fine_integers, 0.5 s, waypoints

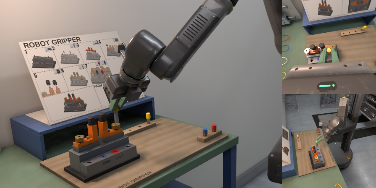R 549 281 1047, 63 -22 -75, -33 -95 1, 14. Base. Camera -28 998 1308, 55 -80 -25, -83 -55 -6
54866,28138,104686,27889,-4650,10586,1448,0,0,0

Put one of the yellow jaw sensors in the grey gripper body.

56172,38367,100216,28319,-3598,10798,0,1,4,-1
